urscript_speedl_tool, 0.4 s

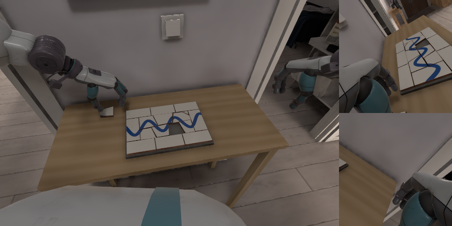R 385 378 446, 0 100 1, -17 -1 98, 56, tips 21 20 153, 30 96 155, 6 96 155. L -235 455 495, 0 100 1, -91 0 -42, 58, tips 21 -19 153, 30 -97 155, 6 -97 154. Camera 525, -1 71 70, 100 1 0

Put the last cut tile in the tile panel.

speedl(in_tool([0.000, 0.000, 0.000, 0.00, 0.00, 0.00]), a=5) # right
rq_move(134) # right
set_thumb([0.000, 0.000, 0.000]) # right
set_index([0.000, 0.000, 0.000]) # right
set_middle([0.000, 0.000, 0.000]) # right
speedl(in_tool([-0.059, 0.049, 0.021, -0.01, 0.00, 0.46]), a=5) # left
rq_move(131) # left
set_thumb([0.000, 0.000, 0.000]) # left
set_index([0.000, 0.000, 0.000]) # left
set_middle([0.000, 0.000, 0.000]) # left
